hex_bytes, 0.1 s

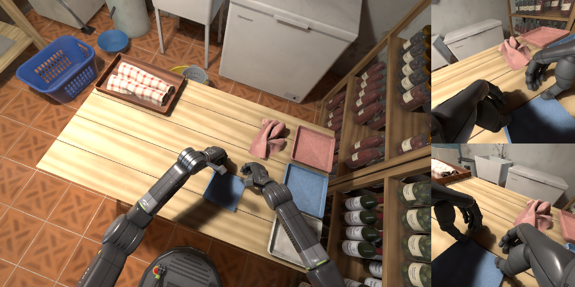R 194 832 206, -40 91 4, 23 6 97, 22, tips 15 28 124, 21 65 125, 4 66 125, -12 66 122, -27 68 109. L 103 834 243, 30 92 -24, -47 -7 -88, 22, tips 15 -28 124, 21 -66 125, 4 -66 126, -13 -66 122, -28 -68 110. Base. Camera 858, 9 92 38, 100 -9 0

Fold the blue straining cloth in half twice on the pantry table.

8008117CC7D27EE807C3A8008008008008008008008008008008008008008008007E67F37CF8347EC7FDC4D800800800800800800800800800800800800800800800800800800
